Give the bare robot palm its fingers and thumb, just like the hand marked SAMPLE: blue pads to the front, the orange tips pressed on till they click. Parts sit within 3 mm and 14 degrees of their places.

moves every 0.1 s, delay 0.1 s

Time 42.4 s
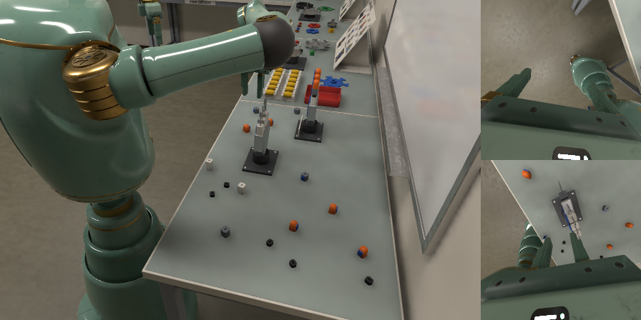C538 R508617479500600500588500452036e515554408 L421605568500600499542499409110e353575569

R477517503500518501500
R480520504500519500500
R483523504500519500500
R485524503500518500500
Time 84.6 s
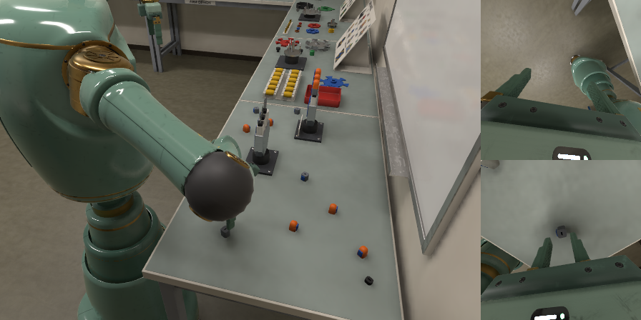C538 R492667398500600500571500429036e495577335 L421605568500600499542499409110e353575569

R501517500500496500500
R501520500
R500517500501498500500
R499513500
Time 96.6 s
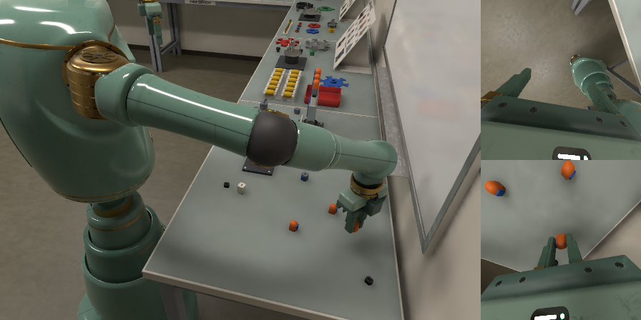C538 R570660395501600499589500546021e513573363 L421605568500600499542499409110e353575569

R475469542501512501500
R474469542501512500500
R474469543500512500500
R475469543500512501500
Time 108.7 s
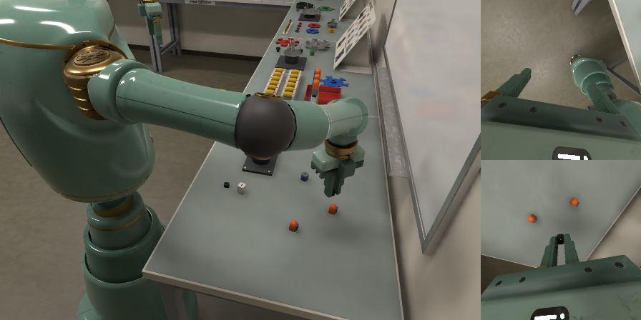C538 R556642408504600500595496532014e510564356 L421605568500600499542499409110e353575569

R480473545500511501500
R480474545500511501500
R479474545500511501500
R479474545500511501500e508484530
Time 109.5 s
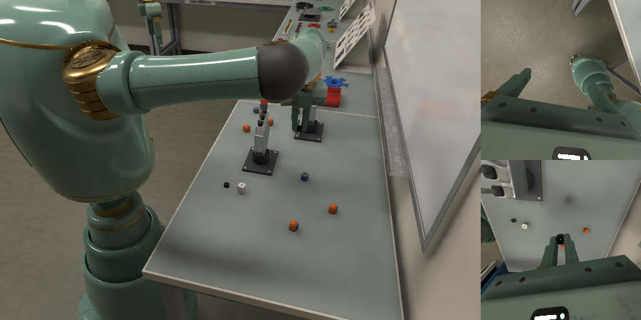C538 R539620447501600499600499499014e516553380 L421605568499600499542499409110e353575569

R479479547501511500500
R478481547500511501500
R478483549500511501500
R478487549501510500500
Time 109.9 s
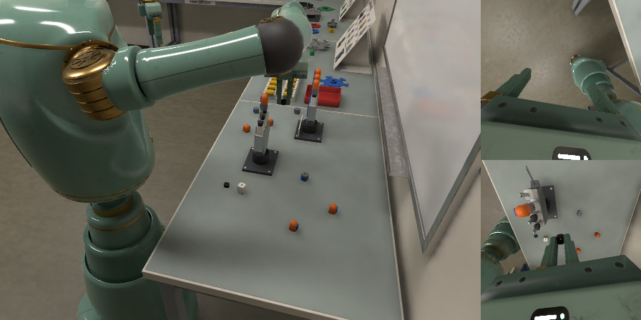C538 R529612468500600498598500482014e516549398 L421605568499600499542499409110e353575569

R478492548501508500500
R482500538
R487506527501502500500
R494506513
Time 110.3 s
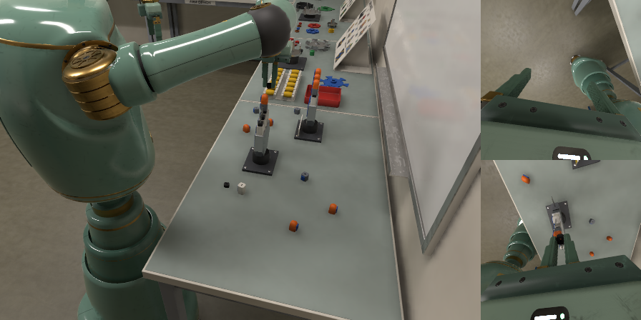C538 R522611484500600499597500474014e512550414 L421605568500600499542499409110e353575569

hold
R500500499
hold
hold
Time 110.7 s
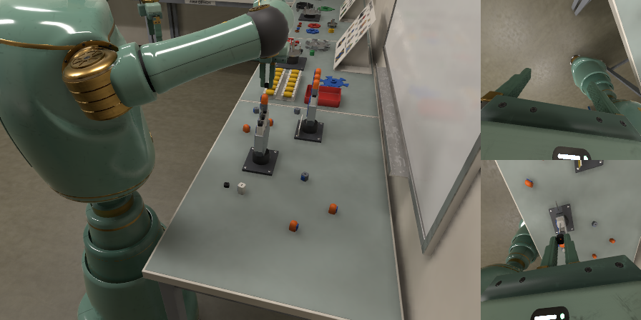C538 R521612485500600499597500474014e512550415 L421605568500600499542499409110e353575569

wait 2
R500508500500500499500
R500516500
R500519500500499499500
R500516500500499499500
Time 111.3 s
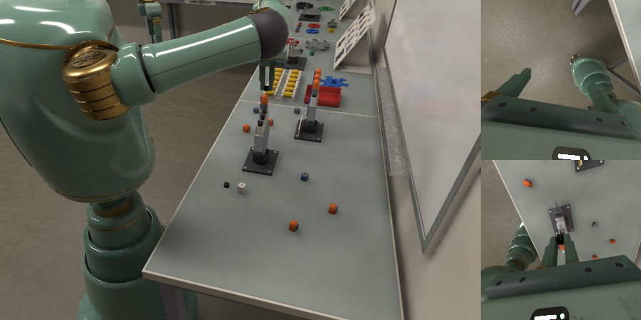C538 R521617485501600499597499474014e513553415 L421605568500600499542499409110e353575569

R499514500
R499511500
R499507500
hold
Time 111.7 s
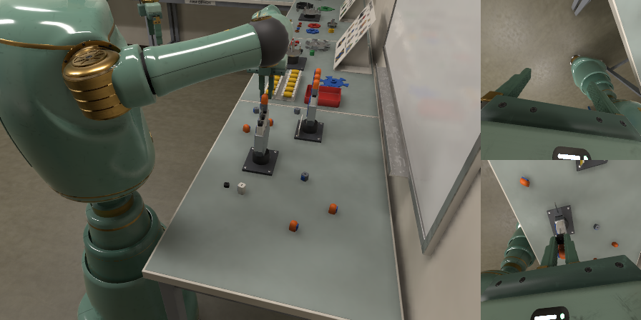C538 R521622485502600499597498475014e513556415 L421605568500600499542499409110e353575569

hold
hold
R500509500
R500519500
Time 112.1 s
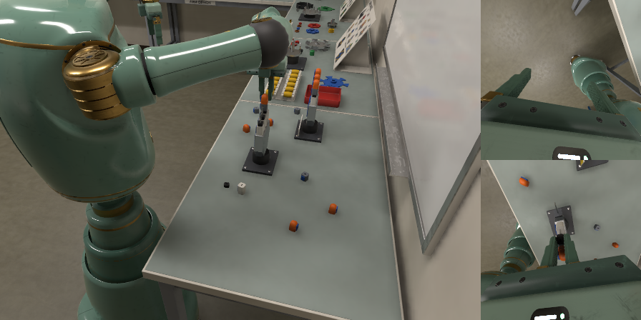C538 R521623486502600499597498475014e513557415 L421605568500600499542499409110e353575569

R499524500
R499521500500500500522
R499512500
R500504500
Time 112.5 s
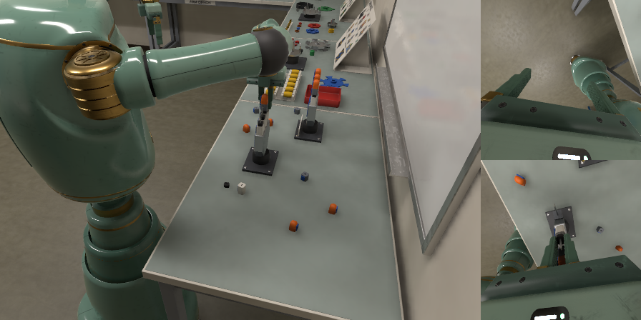C538 R521632485501600498597498475035e513562416 L421605568500600499542499409110e353575569

hold
hold
hold
R499488500
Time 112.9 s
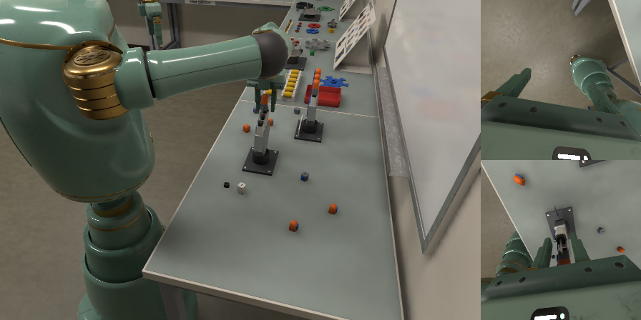C538 R521633486501600499597498475036e513562416 L421605568500600499542499409110e353575569

R500475499
R500463499
R502458498
R511464492500496500500
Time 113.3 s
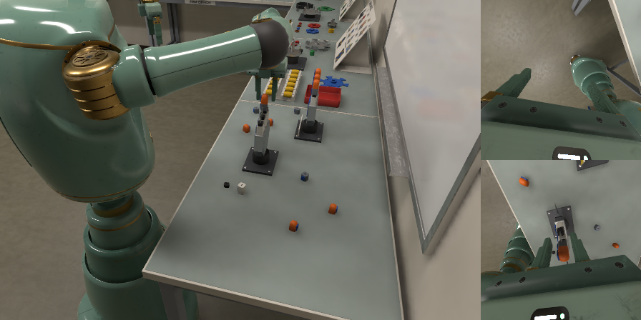C538 R522619485502600499597498475036e513554415 L421605568500600499542499409110e353575569

R520477486500492500500
R528495482500487500500
R531511482499483500500
R528524487499481500500
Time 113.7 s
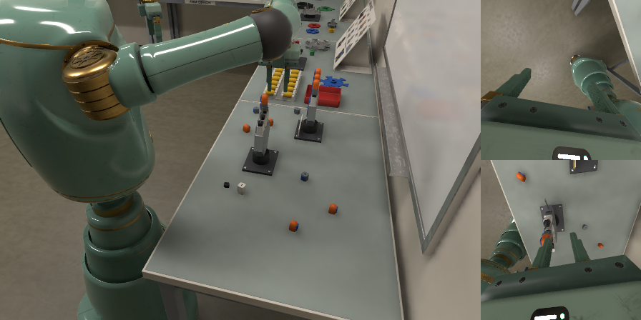C538 R532615479502600499600498493036e514551410 L421605568500600499542499409110e353575569

R522532492500481500500
R518537494500481500500
R516538493500481500500
R515537488500481500500
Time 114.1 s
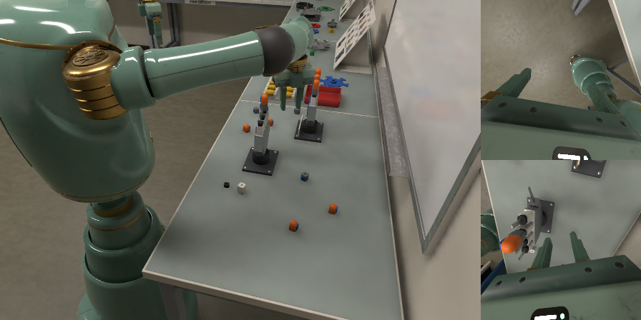C538 R541630476501600499598499522036e515560410 L421605568500600499542499409110e353575569

R513535484501481500500
R512534479501481500500
R511533476500481500500
R510531473500481500500
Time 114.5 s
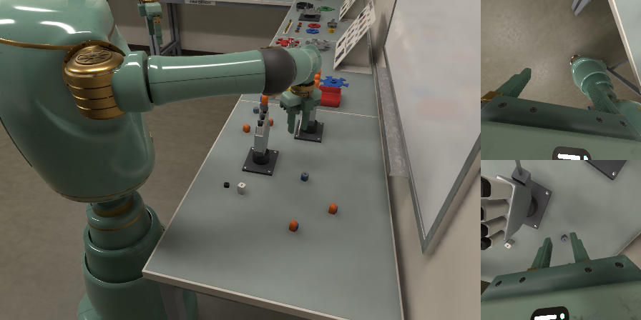C538 R547645467501600500588499548036e516568405 L421605568500600499542499409110e353575569

R509530473500481500500
R508532474500482500500
R507534477500483500500
R505532484500488500500
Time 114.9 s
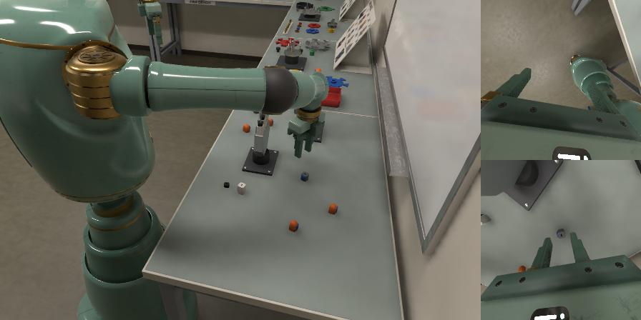C538 R550659456500600500571500570036e517576399 L421605568500600499542499409110e353575569

R503526491500494500500
R501515496
R500505499500499500500
hold
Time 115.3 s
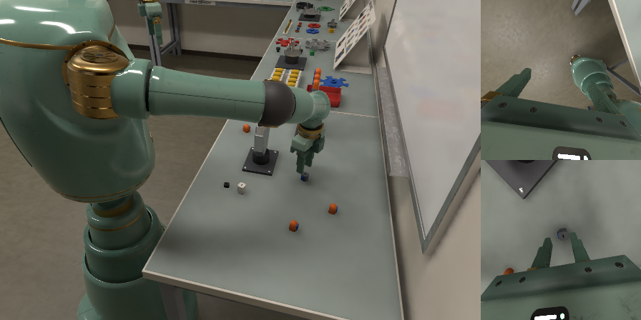C538 R551667454500600500567500574036e516580399 L421605568500600499542499409110e353575569

R499499500
hold
hold
R502508499500502500500
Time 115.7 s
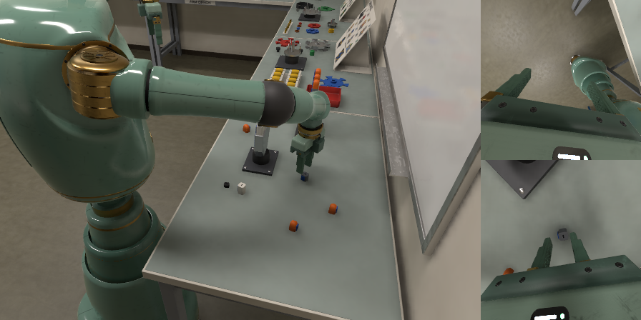C538 R551667454500600500567500575036e516580399 L421605568500600499542499409110e353575569

R504516499500504500500
R503519499
R502515499500502499500
R501512499
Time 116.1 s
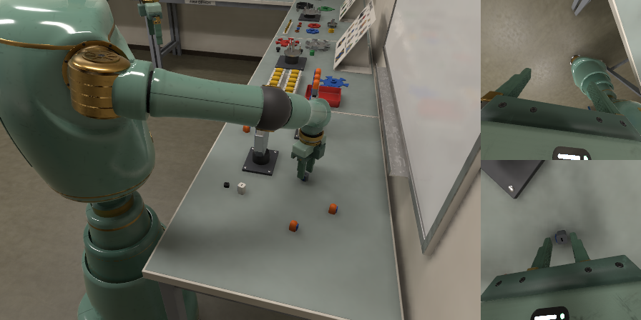C538 R553674453500600500570500572036e515585402 L421605568500600499542499409110e353575569

R500509499
R500505500
hold
hold
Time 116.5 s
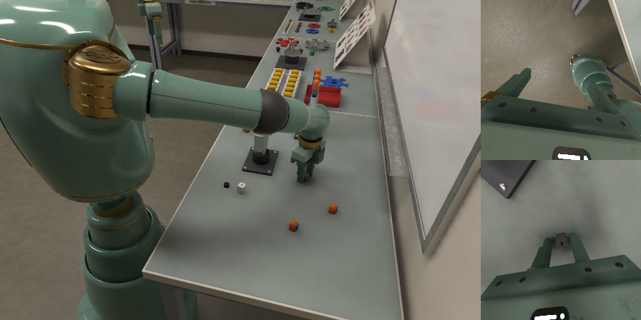C538 R553676453500600500570500571036e514587403 L421605568500600499542499409110e353575569

R499499500500500500464
hold
hold
hold
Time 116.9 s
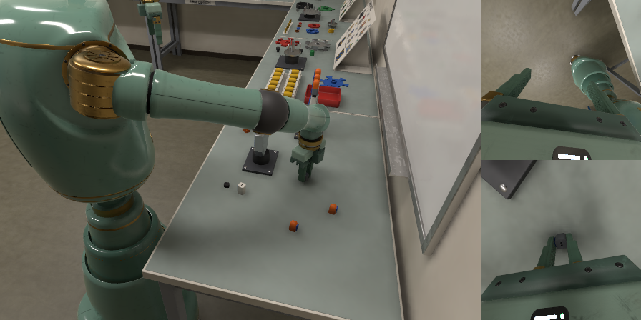C538 R553676453500600500570500571021e514587403 L421605568500600499542499409110e353575569

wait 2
R500489501
R500478503500501500500
R499466508500506500500
R497460514500512500500
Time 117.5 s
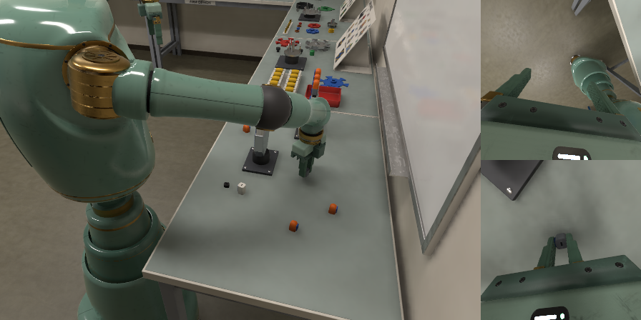C538 R553668455501600500573499569021e516582401 L421605568500600499542499409110e353575569

R496458519500516501500
R495460520500517501500
R494461520499517500500
R493460520499518500500
